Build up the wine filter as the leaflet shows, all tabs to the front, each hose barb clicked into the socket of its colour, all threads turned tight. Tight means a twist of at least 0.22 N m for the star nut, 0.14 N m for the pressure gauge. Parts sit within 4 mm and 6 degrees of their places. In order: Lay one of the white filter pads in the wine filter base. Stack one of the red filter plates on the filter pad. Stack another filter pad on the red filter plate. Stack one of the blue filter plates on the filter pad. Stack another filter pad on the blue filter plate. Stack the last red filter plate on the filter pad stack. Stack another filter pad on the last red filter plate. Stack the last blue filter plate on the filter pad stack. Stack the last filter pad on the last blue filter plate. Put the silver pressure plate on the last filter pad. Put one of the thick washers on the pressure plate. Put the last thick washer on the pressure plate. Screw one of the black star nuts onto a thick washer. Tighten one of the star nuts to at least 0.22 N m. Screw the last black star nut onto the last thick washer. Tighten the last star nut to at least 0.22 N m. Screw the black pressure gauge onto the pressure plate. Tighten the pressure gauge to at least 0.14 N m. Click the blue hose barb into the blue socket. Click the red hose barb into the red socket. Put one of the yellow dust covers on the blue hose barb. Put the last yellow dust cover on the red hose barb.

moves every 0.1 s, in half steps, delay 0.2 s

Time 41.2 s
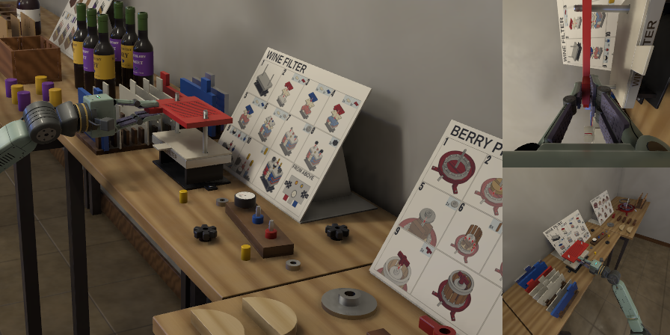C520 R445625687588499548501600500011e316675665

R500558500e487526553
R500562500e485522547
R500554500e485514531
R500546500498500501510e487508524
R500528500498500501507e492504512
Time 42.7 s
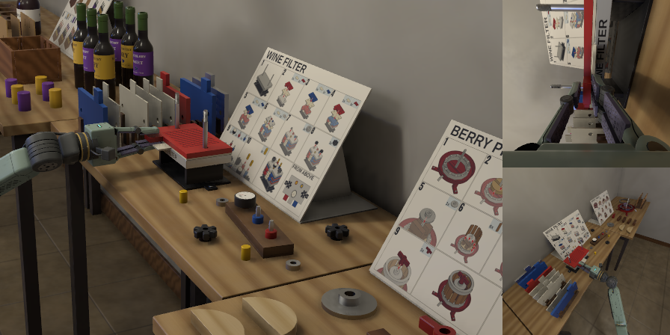C520 R445641687588499547502600500018e319686690

R436496470498500504496e452492496
R442480484493498514500e490498501
R469464510489498525500e527498480
R484458524486500530500e518480422
R485450526483500533500e500450364
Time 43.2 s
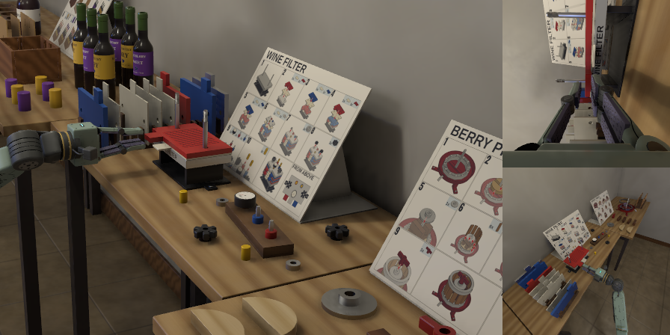C520 R435639684588505548496600497014e317686690

R482440528481500537500e507416325
R480436532481500540500e533390321
R478436539478500542500e556362325
R478442545478500542500e574338346
R477448553476500546500
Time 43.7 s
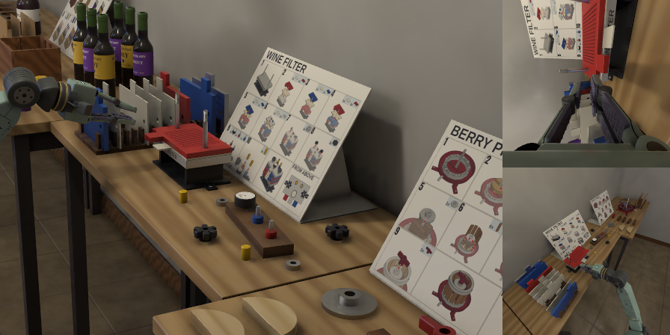C520 R430625691580541543464591480014e324663648

R473458564476500549500
R471466577474500553500
R467476588473500554500
R466486596474500556500
R464492601472498557500
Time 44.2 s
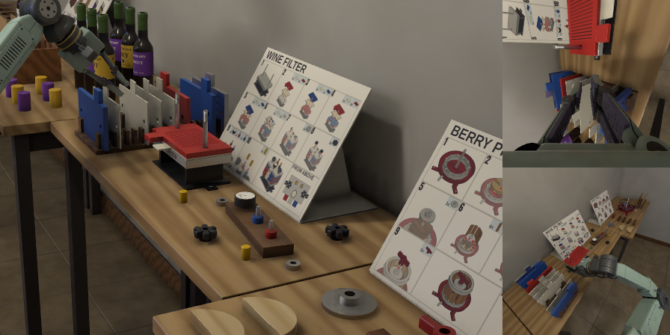C520 R423613707554579529430561462014e355613628

R463496605472498557500e629334579
R464496603471500556500e605332600
R468500592476502549500e586376600
R481512555486500530500
R494524518
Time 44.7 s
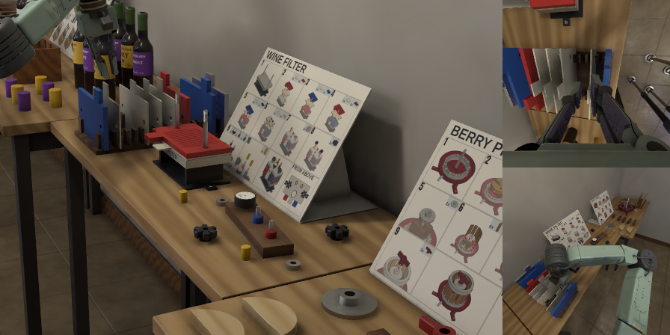C520 R413611733508600504413509452014e386572649

R499524498
R500516497
R502510499
hold
R500502500
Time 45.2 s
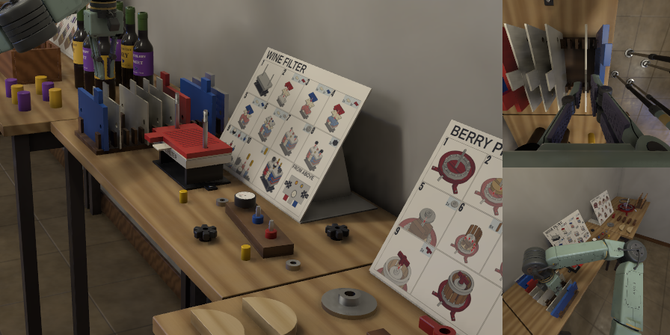C520 R411615737500600500412500452014e388572652

hold
hold
R500530500
R502556499
R500554500
R500530500500500500485
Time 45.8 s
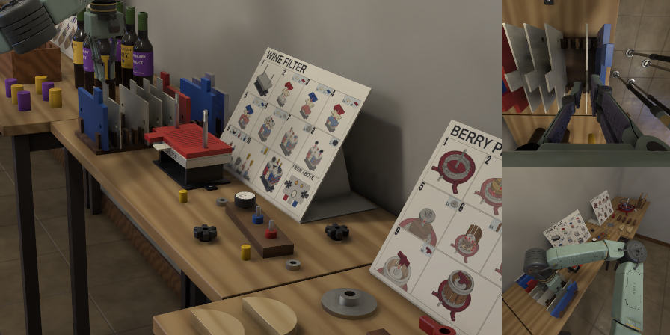C520 R411620737500600500412500452015e389575651

R500512500
hold
R500500500
hold
hold
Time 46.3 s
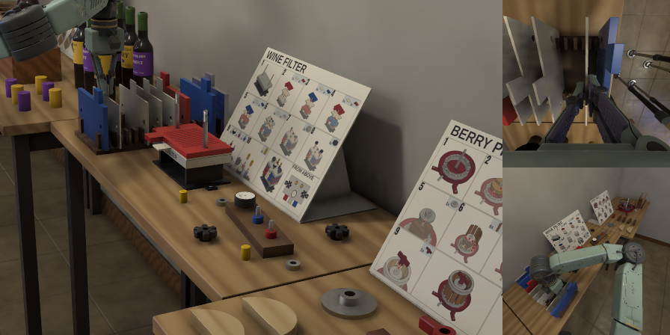C520 R411626737500600500412500452003e389576650

R500492500
R500452500
R502410499502500499500e494466508
R502390493503500495500e485460504
R506396485507500489500e475468492
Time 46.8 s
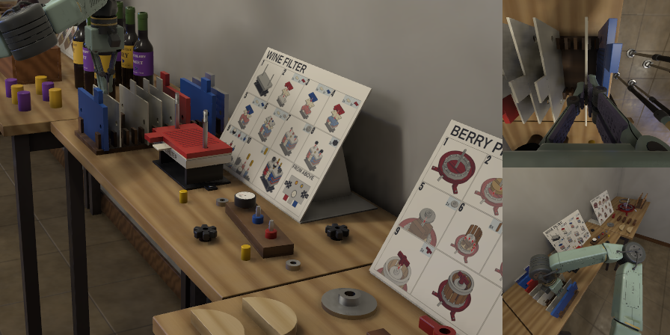C520 R411620737500600500412500452003e388572651

R514410464512500477500e452488465
R522424445519500463500e427514438
R527438430524500451500e392526418
R531448425526502447500e382550416
R537464419527502446500
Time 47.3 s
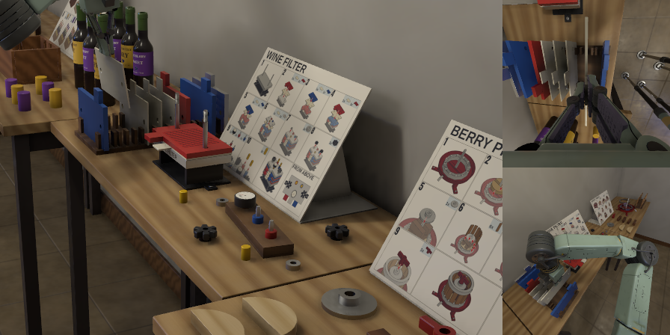C520 R415596729520597512415523453003e373571640

R544484419529500444500
R551506415529500444500
R556522417527500446500
R563542413529502444500e381682498
R567556412528502443500e355660517
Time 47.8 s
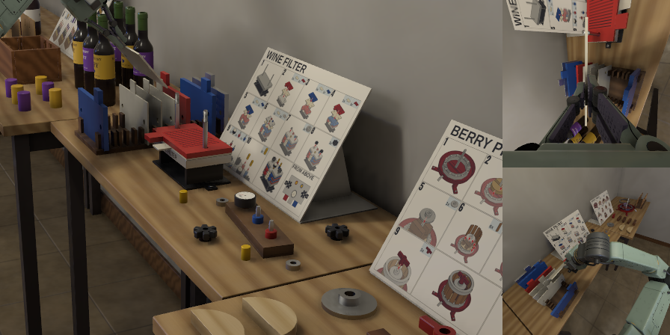C520 R426591708562571534438571466003e348606625

R566560411528502443500e370658544
R563560413527500446500e421676577
R566564413527500448500
R566568413527500448500
R543556446519502466500
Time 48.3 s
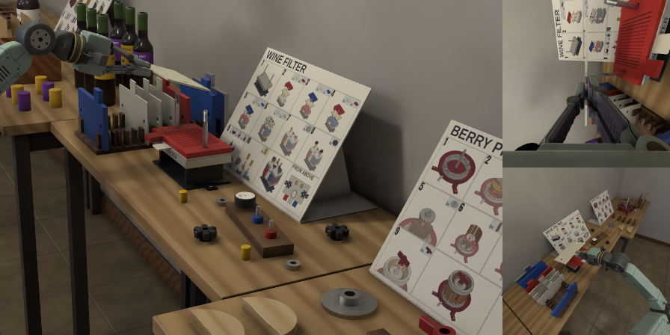C520 R444605686585523547480597489003e323651639

R519544476508502485500
R502526499
R500518500
R501512502
hold
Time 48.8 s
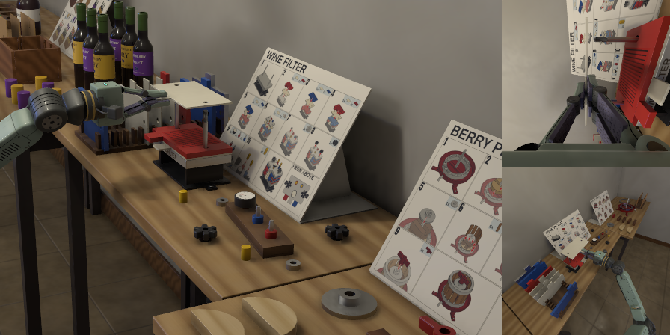C520 R451616676588499547500600501003e322666653

R498502501
hold
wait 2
R500502500
R500506500499500498500
R500510500
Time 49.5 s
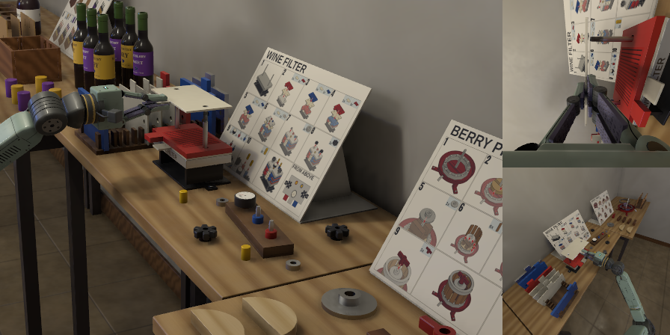C520 R451617677588500548500600500003e322667653

R500512500
R500512500
R500512500
R502512499
R502512499
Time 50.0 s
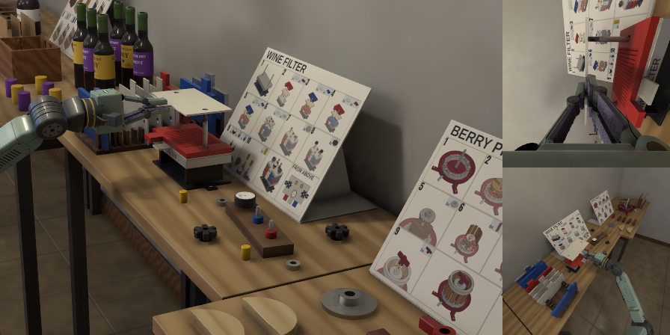C520 R451620677588500548500600500003e321669655

R500512500
R500512500
R500512500
R500512500
R500512500
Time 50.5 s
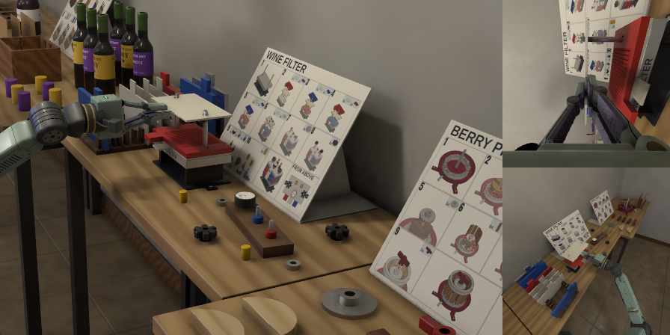C520 R451623677588500547500600500003e321670657

R500512500
R500508500
R500504500
hold
hold
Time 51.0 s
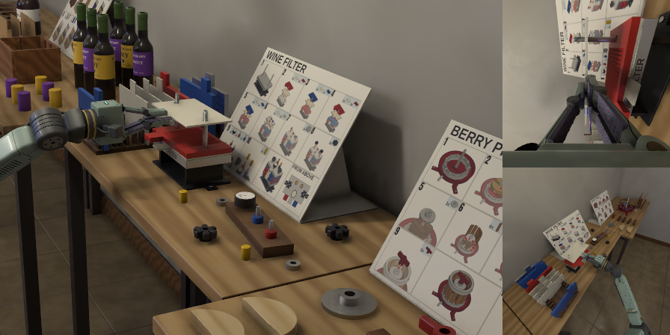C520 R451625677588500547500600500003e320672659

R500530500
R500556500
R501562502500500500500
R501552502498500501510
R500530500498500501503
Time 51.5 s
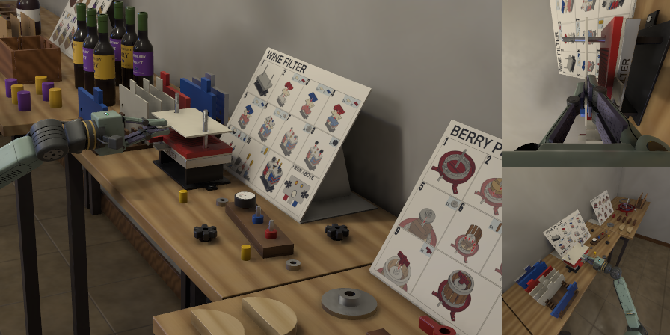C520 R451634677588499547501600500003e319676666

R493512495
R463502481
R436500467
R448498473e478512529
Re507516530
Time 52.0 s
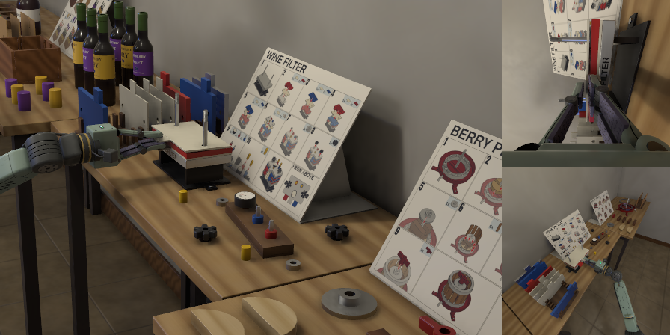C520 R445638673588500547500600499008e314678671

Re526518531
R492494512496498511515e511504504
R471478534485500531500e482470445
R453462555475500547500e467430386
R445458565471500556500e479396353
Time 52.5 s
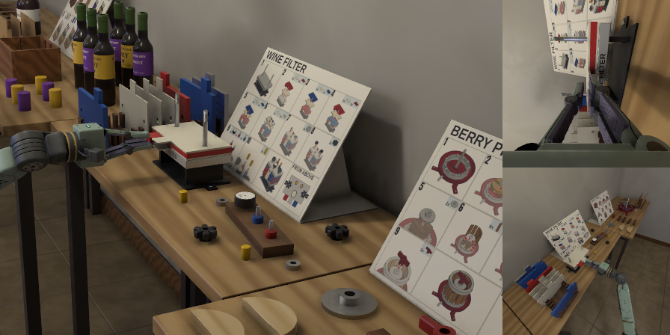C520 R440637674588510547491599495012e315679672

R445460562472500557500e509370346
R448460562472500557500
R448458562471500556500
R446458563471498556500
R446460563474498556500
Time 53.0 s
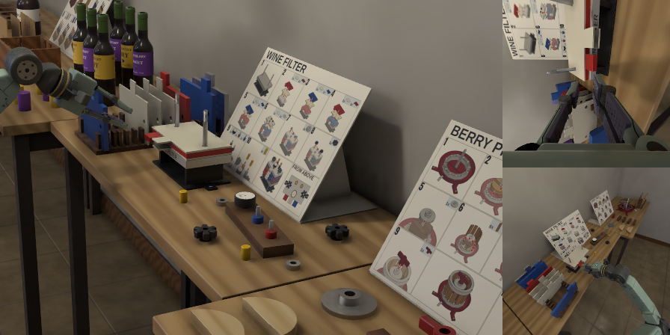C520 R426626690570562537446579470023e320644635

R452462567475500557500
R458464572475500557500
R466466575474498556500
R473470580475498555500e634328547
R478470586474500556500
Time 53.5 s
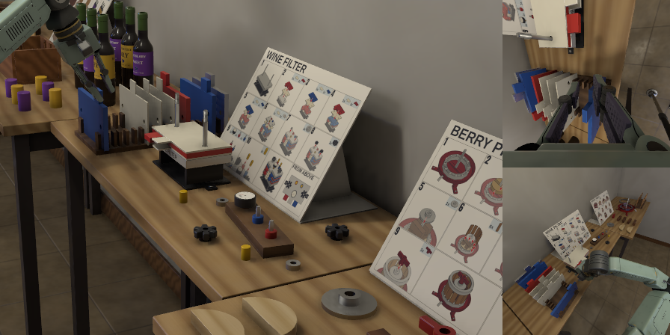C520 R413616707532593516418536455023e352596626

R483476579476500549500
R490498550486500530500
R496520517
R499522498501500502500
R500516500
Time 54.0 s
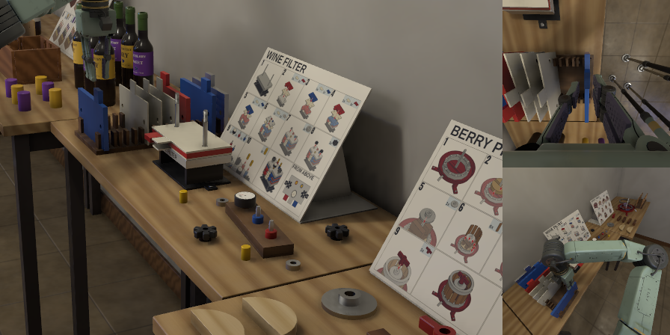C520 R409614722500600499412500452023e375571641

R501510502
hold
hold
hold
R500530500
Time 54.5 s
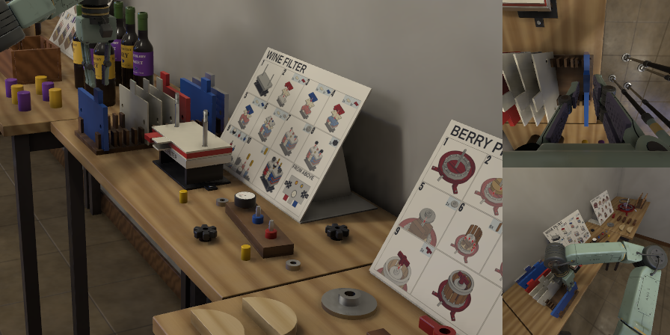C520 R409616722500600500412500452023e375573640

R500556500
R500554500
R500530500502500499477
hold
R500504500
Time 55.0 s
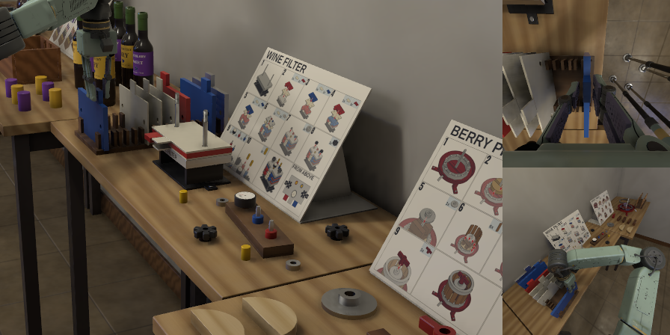C520 R410625722500600500412500452023e375577639

hold
hold
hold
hold
hold
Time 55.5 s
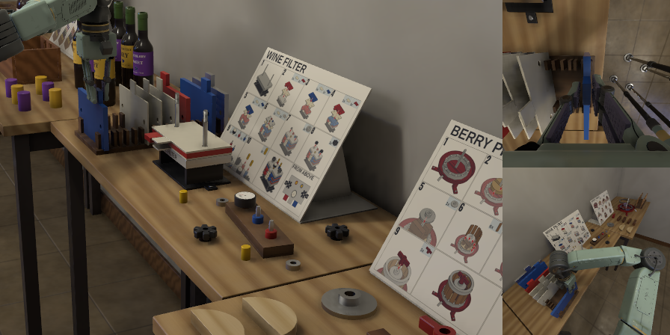C520 R409626722501600501412501452012e375577639

hold
hold
R500492500
R500452500e501482507
R502408499e499464511
